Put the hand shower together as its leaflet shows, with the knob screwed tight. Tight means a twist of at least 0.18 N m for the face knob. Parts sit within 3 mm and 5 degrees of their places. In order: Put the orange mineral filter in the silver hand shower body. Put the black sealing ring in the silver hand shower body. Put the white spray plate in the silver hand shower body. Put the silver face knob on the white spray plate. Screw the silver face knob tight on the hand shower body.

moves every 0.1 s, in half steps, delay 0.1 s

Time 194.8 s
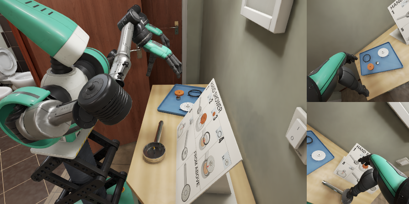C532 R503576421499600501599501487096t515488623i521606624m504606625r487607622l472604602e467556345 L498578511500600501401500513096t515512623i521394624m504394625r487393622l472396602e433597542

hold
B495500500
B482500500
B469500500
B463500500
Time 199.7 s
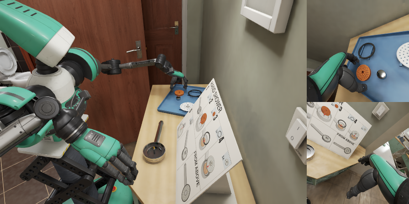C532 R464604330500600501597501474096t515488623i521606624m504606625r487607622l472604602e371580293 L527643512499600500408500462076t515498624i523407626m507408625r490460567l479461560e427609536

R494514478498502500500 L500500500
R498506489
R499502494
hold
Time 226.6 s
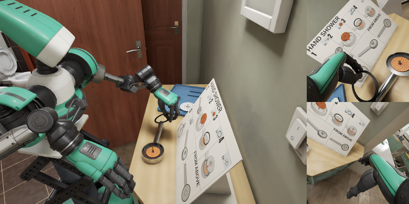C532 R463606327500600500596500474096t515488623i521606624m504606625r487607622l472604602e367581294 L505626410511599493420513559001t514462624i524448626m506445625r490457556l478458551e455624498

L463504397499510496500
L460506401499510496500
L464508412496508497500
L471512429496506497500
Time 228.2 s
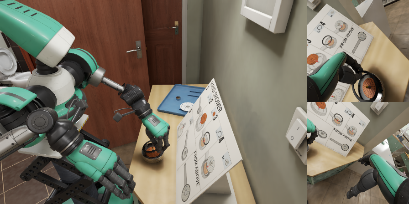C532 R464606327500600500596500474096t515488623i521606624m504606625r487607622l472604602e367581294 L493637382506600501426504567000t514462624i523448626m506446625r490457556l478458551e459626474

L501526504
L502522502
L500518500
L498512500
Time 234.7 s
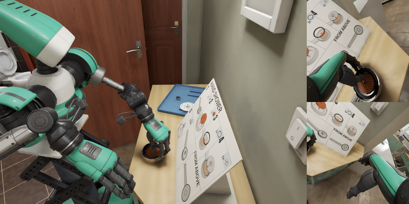C532 R463606327500600500596500474096t515488623i521606624m504606625r487607622l472604602e367581294 L493643385501600501426500567016t515469625i523437626m507438625r490460566l479461560e458626478

L502474500
L504466503
L508460512
L514458523
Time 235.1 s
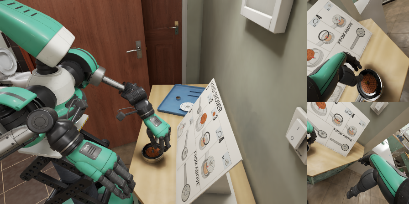C532 R463606327500600500596500474096t515488623i521606624m504606625r487607622l472604602e367581294 L494636385501600501426500567016t515469625i523437626m507438625r490460566l479461560e460624478

L516468532
L518482532
L514492523
L511494516
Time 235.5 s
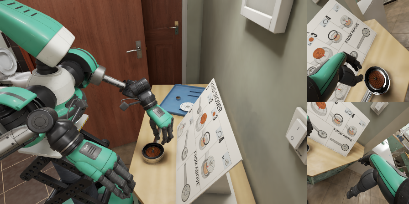C532 R463606327500600500596500474096t515488623i521606624m504606625r487607622l472604602e367581294 L497632391501600501426500567016t515469625i523437626m507438625r490460566l479461560e461622481

L504496509
L503498505
hold
hold
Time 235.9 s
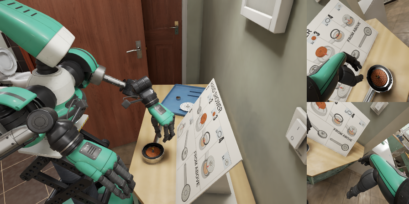C532 R463606327500600500596500474096t515488623i521606624m504606625r487607622l472604602e367581294 L498631393501600501426500567016t515469625i523437626m507438625r490460566l479461560e461622482

hold
L503496519500498500500t500505500i500495500m500495500
L505490540500496500500t500510500i500490500m500490500
L512486563500494500500e495494550
L522486579500492500500
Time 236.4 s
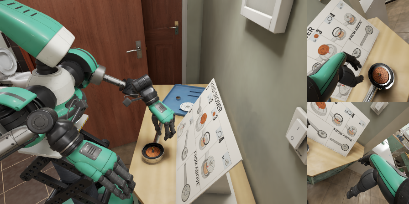C532 R463606327500600500596500474096t515488623i521606624m504606625r487607622l472604602e367581294 L499630398501600501425500566030t515476625i523430626m507431625r490460566l479461560e460621488

L526490590500490500500
L527496595500488502500
L531496595502488502500
L535496594502488500500
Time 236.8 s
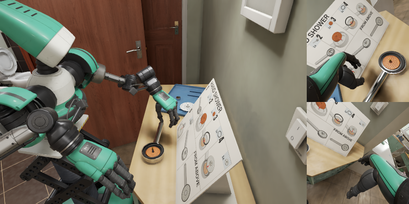C532 R463606327500600500596500474096t515488623i521606624m504606625r487607622l472604602e367581294 L505628417500600500420500560036t515479625i523427626m507428625r490460566l479461560e456620502

L539500595500490500500
L541502593500490500500
L545502594502488500500
L550502593502488500500
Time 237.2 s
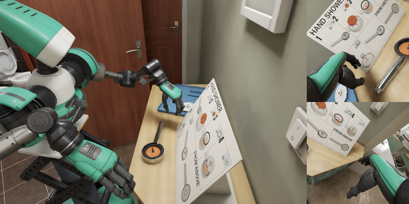C532 R463606327500600500596500474096t515488623i521606624m504606625r487607622l472604602e367581294 L513628437500600500415500553036t515479625i523427626m507428625r490460566l479461560e450618513

L552504589500488500500
L555506584500488500500
L556514582500490500500
L554522579500490498500
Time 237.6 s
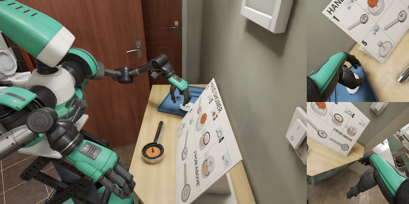C532 R463606327500600500596500474096t515488623i521606624m504606625r487607622l472604602e367581294 L525629456500600501411499546036t515479625i523427626m507428625r490460566l479461560e447616519

L548532568500490498500
L541536553500490498500
L526536533
L513532519502496500500
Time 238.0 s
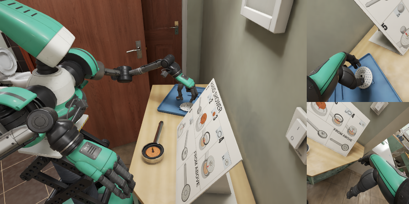C532 R463606327500600500596500474096t515488623i521606624m504606625r487607622l472604602e367581294 L535636469500600500408500540036t515479625i523427626m507428625r490460566l479461560e445616521

L505524507502496500500
L502514500
hold
hold
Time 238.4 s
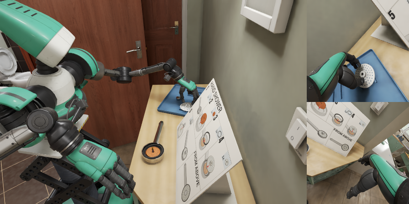C532 R463606327500600500596500474096t515488623i521606624m504606625r487607622l472604602e367581294 L536641470500600501407500538036t515479625i523427626m507428625r490460566l479461560e445617521

L500500500
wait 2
L498504502
L497508504
L497510504
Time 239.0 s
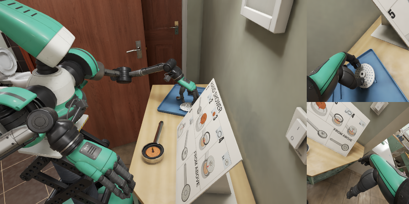C532 R463606327500600500596500474096t515488623i521606624m504606625r487607622l472604602e367581294 L536642470500600501407500538036t515479625i523427626m507428625r490460566l479461560e444617521

L498510502500500502500
L498510500
L498510500
L498510500
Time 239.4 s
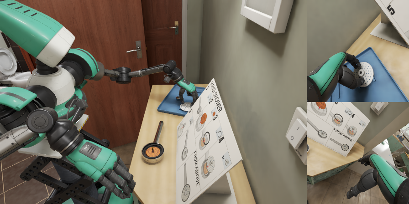C532 R463606327500600500596500474096t515488623i521606624m504606625r487607622l472604602e367581294 L535644471499600501407499538036t515479625i523427626m507428625r490460566l479461560e444618521

L500508502
L500510500
L500510500
L498508500
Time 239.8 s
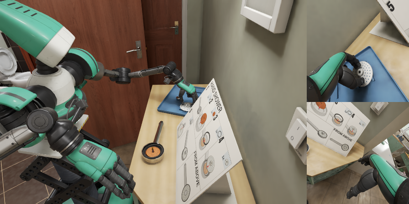C532 R463606327500600500596500474096t515488623i521606624m504606625r487607622l472604602e367581294 L535646471499600501407499538036t515479625i523428626m507428625r490460566l479461560e443619521

L500500500
hold
L500500500
hold
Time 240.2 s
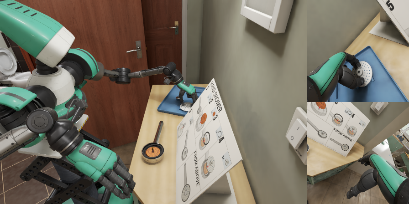C532 R463606327500600500596500474096t515488623i521606624m504606625r487607622l472604602e367581294 L535646471499600501407499538036t515479625i523428626m507428625r490460566l479461560e443619521

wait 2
Lt500496500i500504500m500503500
Lt500494500i500506500m500505500
Lt500494500i500506500
Lt500495500i500506500m500505500
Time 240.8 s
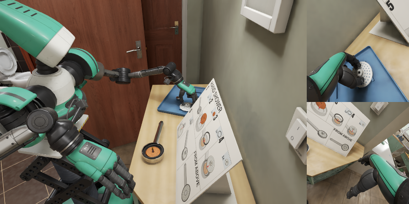C532 R463606327500600500596500474096t515488623i521606624m504606625r487607622l472604602e367581294 L535646471499600501407499538028t515475625i524431626m507431625r490460566l479461560e443619521

Lt500500499i500506500m500505500
Li500506499m500505500
Lt500501500i500507500m500505500
Lt500501500i500506500m500505500
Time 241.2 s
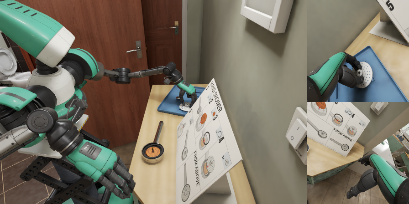C532 R463606327500600500596500474096t515488623i521606624m504606625r487607622l472604602e367581294 L535646471499600501407499538021t515474624i524438625m507437625r490460566l479461560e443619521

L500502500i500505500m500505500
Li500507500m500499500
Lt501496499i500502499m500501499
Lt501490498i499502498m499503498r500500498l500500499
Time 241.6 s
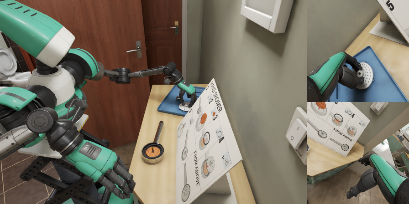C532 R463606327500600500596500474096t515488623i521606624m504606625r487607622l472604602e367581294 L535646471500600501407499538019t515476624i524445626m507440625r490460566l479461560e443619521

Lt501486498i499503498m499506498r500500497l500500497
L500500500t501487497i499504498l501500497
Li499505498r500500497
Lr500500497l501499498
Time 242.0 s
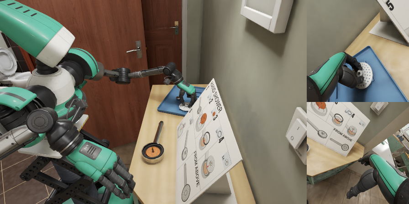C532 R463606327500600500596500474096t515488623i521606624m504606625r487607622l472604602e367581294 L535646471499600501407499538016t515473624i524444625m506440625r490460563l479461557e443619521

L500502500t501490498l500500498
Lr500500497l500500498
Ll500500498
Lr500499497l500499498
hold
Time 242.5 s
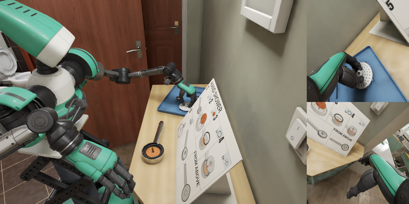C532 R463606327500600500596500474096t515488623i521606624m504606625r487607622l472604602e367581294 L535646471499600501407499538016t515473624i524444625m506441625r491459558l479460553e443619521

hold
L500480500t500489498i499504499m500506498r499499498l500499498
L498460498
L487440483500504500500
L472432466500508500500
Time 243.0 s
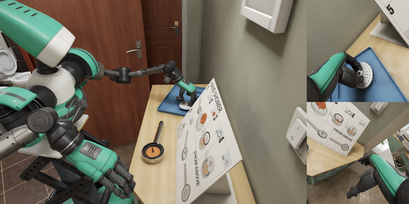C532 R464606327500600500596500474096t515488623i521606624m504606625r487607622l472604602e367581294 L535641470499600501408499538016t515473624i524444625m506440626r490458556l478459551e445617521

L453442446500510500500
L440458432500510500500
L434474420500510500500
L436482417500510500500
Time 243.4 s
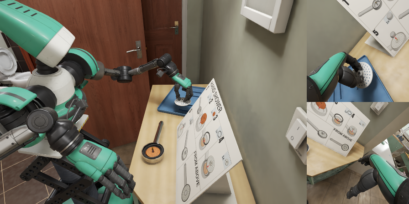C532 R463606327500600500596500474096t515488623i521606624m504606625r487607622l472604602e367581294 L524630458500600501410499544016t515473624i524444625m506440626r490458556l478459551e446616520

L437490413500510500500
L436496408500512502500m500507496r500499500
L440498409498512502500
L445500412498510500500
